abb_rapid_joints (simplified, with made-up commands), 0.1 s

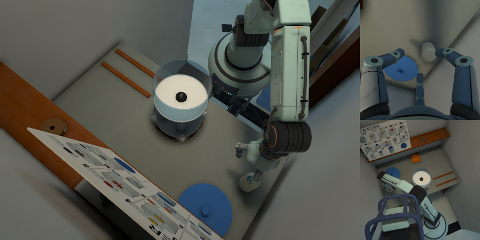R joints -37 15 93 -8 64 -48, 389 278 155, 0 -1 -100, 3 100 -1, 73, tips 0 -45 147, 38 22 146, -39 22 146. Torso joints 155. Base. Camera 713 192 916, -36 -22 -91, -62 79 6
MoveAbsJ [-36.5,14.5,93.0,-8.0,64.0,-48.4], v10, fine, tool0;
g_MoveTo 72.9;
Set_thumb [0.0,-44.5,146.7];
Set_index [38.4,21.9,146.3];
Set_middle [-38.7,22.3,146.5];
Set_torso [155.0];
Set_base [0.0,0.0,0.0];

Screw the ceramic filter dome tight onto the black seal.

MoveAbsJ [-38.4,19.4,91.3,-8.3,60.8,-48.6], v300, fine, tool0;
g_MoveTo 73.0;
Set_thumb [0.0,-43.8,146.9];
Set_index [37.9,22.2,147.1];
Set_middle [-38.2,21.9,146.8];
Set_base [0.0,-0.2,0.0];
